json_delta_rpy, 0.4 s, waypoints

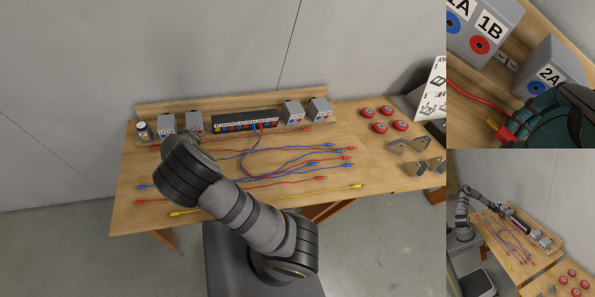R 511 203 875, 4 6 -100, 97 -22 2, 10, tips 12 26 106, 21 49 106, 5 49 106. Base. Head -9 55. Camera 12 149 1552, 57 -9 -82, -15 -99 0

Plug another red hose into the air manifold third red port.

{"arm": {"position": {"x": -0.3, "y": -39.1, "z": 58.1}, "rotation": {"roll": -0.2, "pitch": 0.7, "yaw": -25.6}, "grip": 0.00, "thumb": {"thumb_x": 2.1, "thumb_y": 18.9, "thumb_z": -7.4}, "index": {"index_x": -2.0, "index_y": -7.0, "index_z": -4.0}, "middle": {"middle_x": -0.9, "middle_y": -8.8, "middle_z": -5.5}}, "base": {"forward": 0.2, "left": 0.0, "turn_left": 0.0}}
